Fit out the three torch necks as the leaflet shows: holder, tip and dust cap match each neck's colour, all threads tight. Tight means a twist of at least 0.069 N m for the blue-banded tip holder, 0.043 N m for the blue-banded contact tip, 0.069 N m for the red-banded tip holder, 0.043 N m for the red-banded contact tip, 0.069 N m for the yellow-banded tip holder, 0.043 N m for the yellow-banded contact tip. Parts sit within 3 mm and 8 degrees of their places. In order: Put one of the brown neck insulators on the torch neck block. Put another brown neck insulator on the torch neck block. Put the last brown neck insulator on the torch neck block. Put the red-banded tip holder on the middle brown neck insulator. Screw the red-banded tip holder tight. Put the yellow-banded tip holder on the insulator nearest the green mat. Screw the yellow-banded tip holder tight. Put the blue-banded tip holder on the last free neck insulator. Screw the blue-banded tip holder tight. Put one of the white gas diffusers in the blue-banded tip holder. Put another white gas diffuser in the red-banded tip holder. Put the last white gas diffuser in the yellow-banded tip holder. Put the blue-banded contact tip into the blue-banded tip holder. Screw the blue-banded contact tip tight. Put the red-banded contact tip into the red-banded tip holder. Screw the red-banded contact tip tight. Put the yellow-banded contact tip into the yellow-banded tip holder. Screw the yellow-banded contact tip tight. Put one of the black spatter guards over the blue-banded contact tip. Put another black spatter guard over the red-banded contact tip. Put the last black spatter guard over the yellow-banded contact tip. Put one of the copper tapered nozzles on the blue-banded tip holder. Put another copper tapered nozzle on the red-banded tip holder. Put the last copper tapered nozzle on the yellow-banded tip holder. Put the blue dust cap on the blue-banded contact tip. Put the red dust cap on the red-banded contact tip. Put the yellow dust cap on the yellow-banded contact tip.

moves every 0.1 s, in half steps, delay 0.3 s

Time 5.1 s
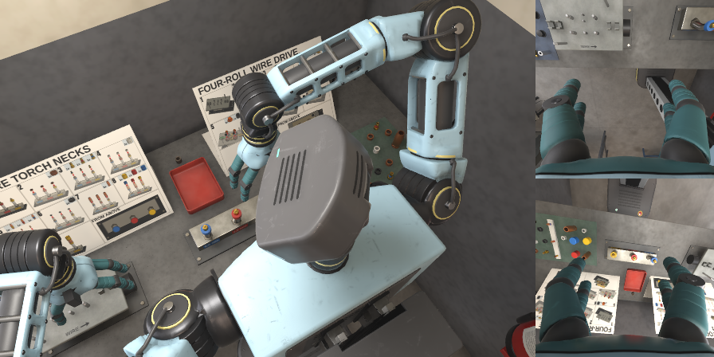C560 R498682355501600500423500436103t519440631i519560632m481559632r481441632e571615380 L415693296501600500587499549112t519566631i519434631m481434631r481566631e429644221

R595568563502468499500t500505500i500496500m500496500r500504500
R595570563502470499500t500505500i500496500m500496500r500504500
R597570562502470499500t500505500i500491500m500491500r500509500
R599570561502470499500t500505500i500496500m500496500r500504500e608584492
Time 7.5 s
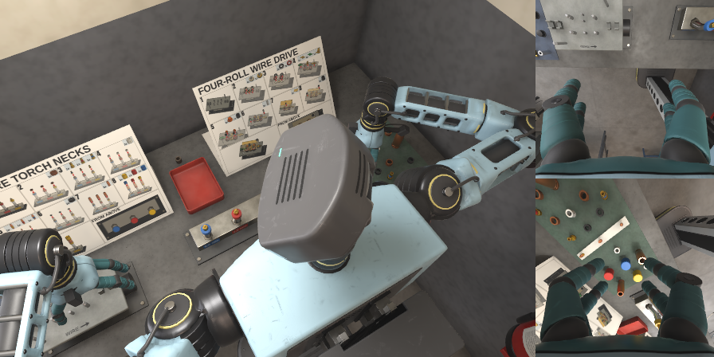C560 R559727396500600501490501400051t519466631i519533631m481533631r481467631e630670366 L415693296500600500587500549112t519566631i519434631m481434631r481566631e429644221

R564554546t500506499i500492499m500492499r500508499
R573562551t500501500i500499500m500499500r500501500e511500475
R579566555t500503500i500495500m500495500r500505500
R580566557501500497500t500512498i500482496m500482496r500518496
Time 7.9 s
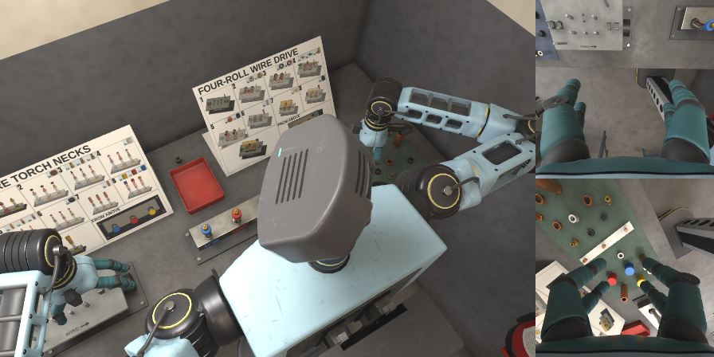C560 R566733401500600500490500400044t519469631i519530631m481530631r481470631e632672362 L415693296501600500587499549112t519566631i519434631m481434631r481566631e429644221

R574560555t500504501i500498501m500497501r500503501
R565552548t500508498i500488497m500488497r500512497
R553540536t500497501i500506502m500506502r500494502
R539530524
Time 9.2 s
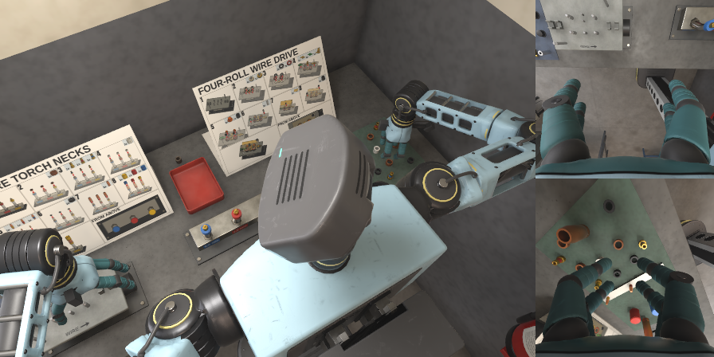C560 R587750416501600500490500400032t519476631i519524631m481524631r481476631e632671360 L415693296500600500587500549112t519566631i519434631m481434631r481566631e429644221

R532526503495522478500t500501500i500499500r500501500
R539540505495524478500
R542552506497524477500
R534556503496524476500
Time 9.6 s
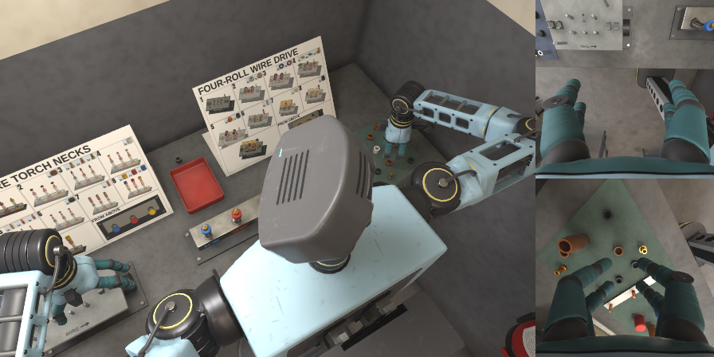C560 R591754416511599497480499402031t519476631i519524631m481524631r481476631e631670363 L415693296500600500587500549112t519566631i519434631m481434631r481566631e429644221

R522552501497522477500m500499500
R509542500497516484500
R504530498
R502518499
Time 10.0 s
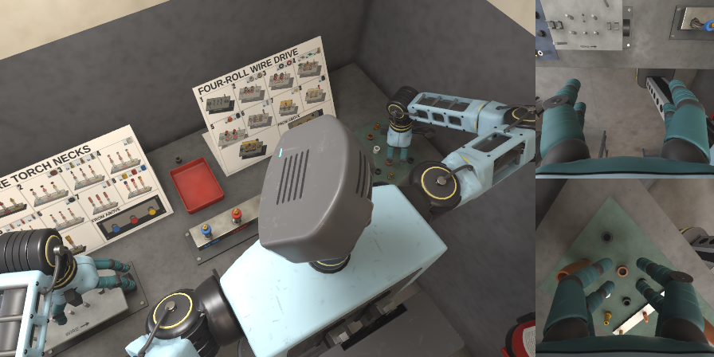C560 R596762417522597492467500406030t519477631i519523631m481524631r481477631e627669371 L416693296500600500587500549112t519566631i519434631m481434631r481566631e429644221

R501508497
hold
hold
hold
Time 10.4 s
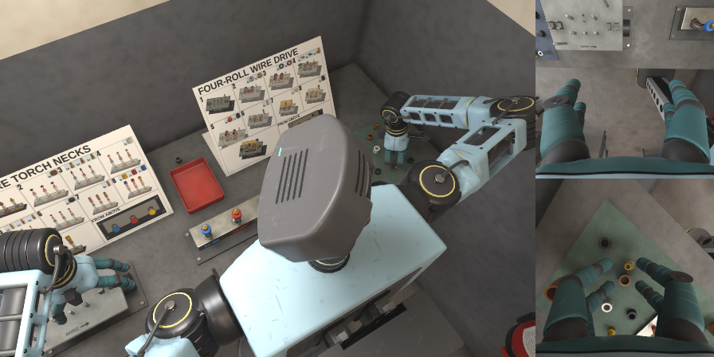C560 R596766417525596491465501406030t519477631i519523631m481523631r481477631e624669374 L415693296500600500587500549112t519566631i519434631m481434631r481566631e429644221

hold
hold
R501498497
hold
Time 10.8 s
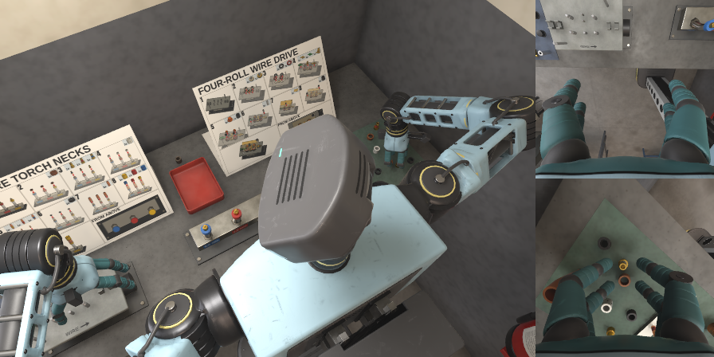C560 R596766417525597491465501406030t519477631i519523631m481523631r481477631e624669374 L415693296500600500587500549112t519566631i519434631m481434631r481566631e429644221

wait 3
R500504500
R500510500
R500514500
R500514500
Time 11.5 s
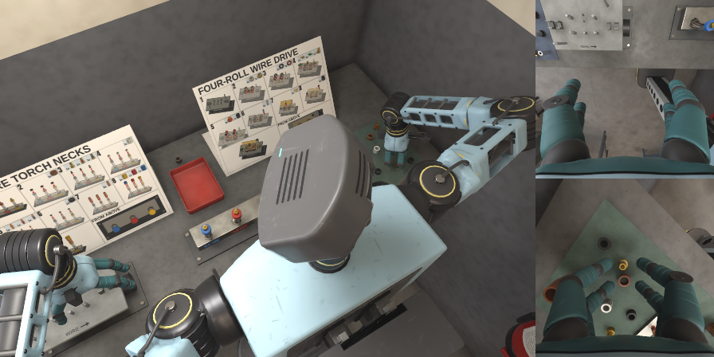C560 R596766417525597491465501406030t519477631i519523631m481523631r481477631e624669374 L415693296500600500587500549112t519566631i519434631m481434631r481566631e429644221

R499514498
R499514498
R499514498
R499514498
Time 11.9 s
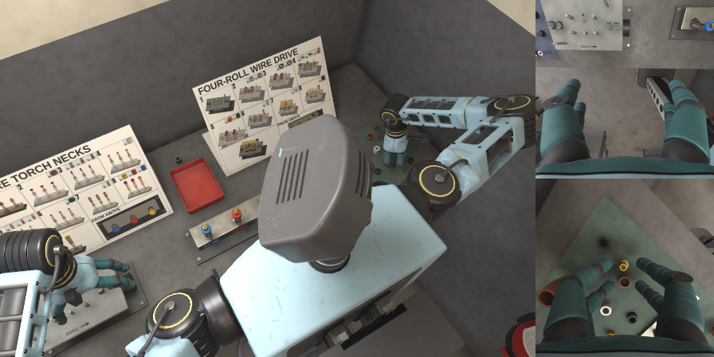C560 R596768417525597491465501406030t519477631i519523631m481523631r481477631e623669376 L415693296500600500587500549112t519566631i519434631m481434631r481566631e429644221

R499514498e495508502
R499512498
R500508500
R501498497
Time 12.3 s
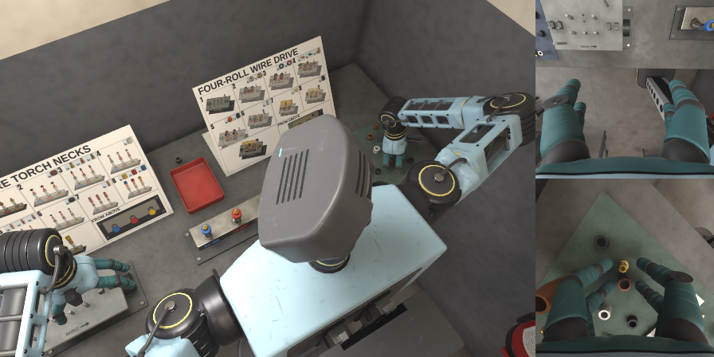C560 R596770417525597491465501406030t519477631i519523631m481523631r481477631e622669377 L415693296500600500587500549112t519566631i519434631m481434631r481566631e429644221

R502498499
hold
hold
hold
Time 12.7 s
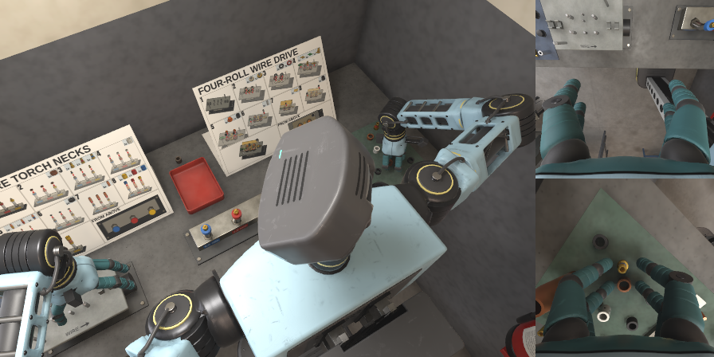C560 R596771417525597491465501406030t519477631i519523631m481523631r481477631e622670377 L415693296500600500587500549112t519566631i519434631m481434631r481566631e429644221

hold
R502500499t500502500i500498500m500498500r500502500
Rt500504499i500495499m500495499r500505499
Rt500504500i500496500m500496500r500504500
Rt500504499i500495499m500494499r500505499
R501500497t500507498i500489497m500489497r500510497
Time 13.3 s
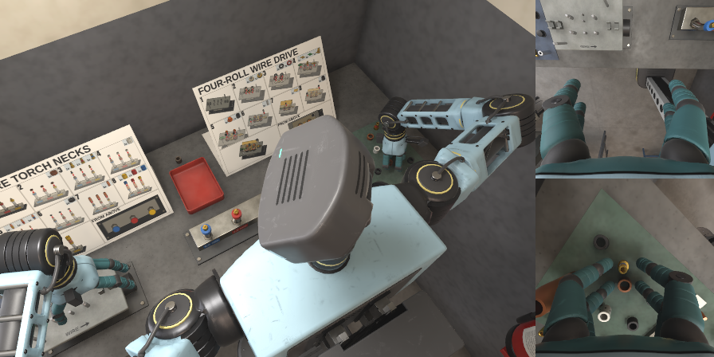C560 R596771417525597491465501406025t519479631i519521631m481521631r481479631e622670377 L415693296500600500587500549112t519566631i519434631m481434631r481566631e429644222

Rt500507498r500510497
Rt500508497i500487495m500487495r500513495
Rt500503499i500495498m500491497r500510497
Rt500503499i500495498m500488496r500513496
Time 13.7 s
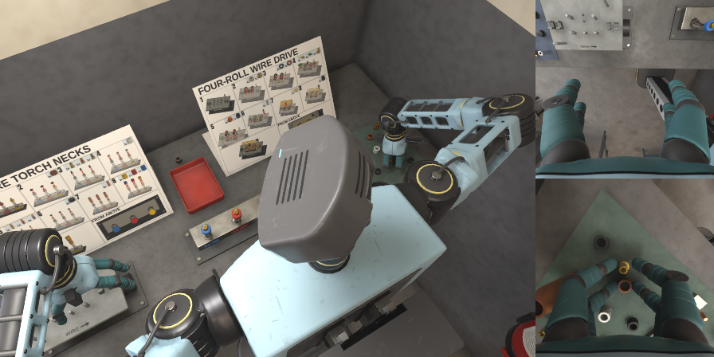C560 R596771417525597491465501406011t519485629i519512629m481517630r481483630e622670377 L415693296500600500587500549112t519566631i519434631m481434631r481566631e429644222

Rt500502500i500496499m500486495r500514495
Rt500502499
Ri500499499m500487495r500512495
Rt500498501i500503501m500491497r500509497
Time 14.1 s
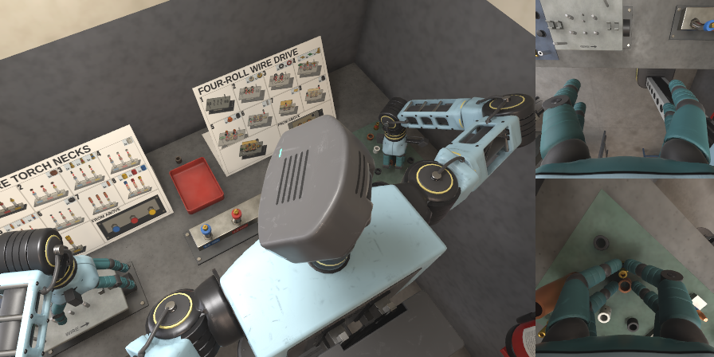C560 R596771417525597491465501406000t519490628i519506626m481516630r481484630e622670377 L415693296500600500587500549112t519566631i519434631m481434631r481566631e429644222

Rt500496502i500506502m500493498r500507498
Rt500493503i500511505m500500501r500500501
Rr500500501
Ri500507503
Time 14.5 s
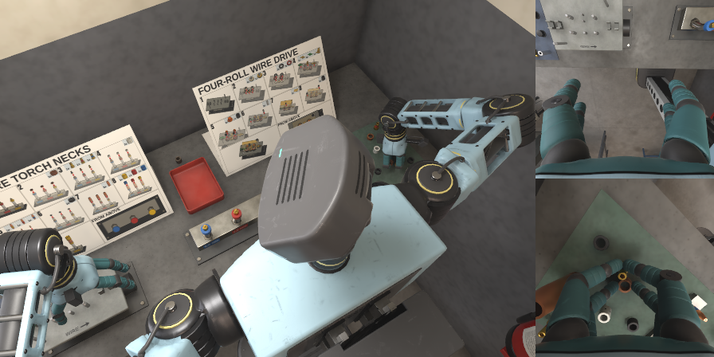C560 R596771417525597491465501406004t519488629i519508627m481517630r481483630e622670377 L415693296500600500587500549112t519566631i519434631m481434631r481566631e429644222

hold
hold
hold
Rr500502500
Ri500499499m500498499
